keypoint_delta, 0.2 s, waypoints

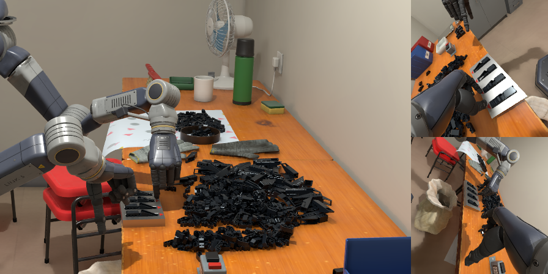R -159 534 1235, 25 97 6, 29 -14 95, 72, tips 15 -12 123, 16 105 124, 6 43 74, -9 40 67, -21 39 59. L -93 587 1509, -1 99 11, -12 -11 99, 9, tips 15 -30 125, 15 -63 126, 6 -44 74, -10 -40 66, -21 -39 60. Base. Camera 1377, 1 28 96, 100 -4 0

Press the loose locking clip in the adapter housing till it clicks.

R500500500498500495501499504t500500500i500500500m500500500r500500500l500500500 L494495499500500505501501496t500499500i500499500m500501499r500500499l500499501 B500500500
